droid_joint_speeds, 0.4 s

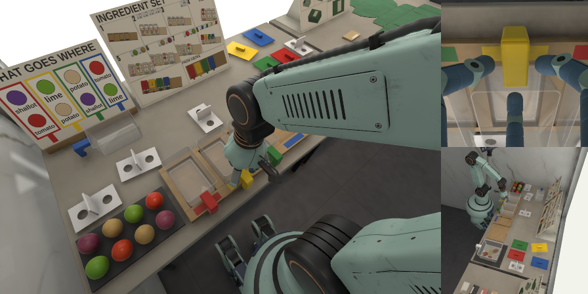R joints -5 -22 143 -1 47 -62, 213 21 60, 1 1 -100, 38 93 2, 43, tips 0 -30 146, 26 16 147, -24 15 146. Torso joints 180. Base. Head -29 57. Camera 39 177 528, 47 -26 -84, -48 -88 0

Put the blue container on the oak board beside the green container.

[-0.05, -0.06, -0.12, -0.01, 0.17, 0.10, 0.68, 0.000, 0.003, -0.001, -0.004, -0.004, -0.001, 0.000, 0.000, 0.000, 0.000, 0.000, 0.000, 0.000, 0.00, 0.00]
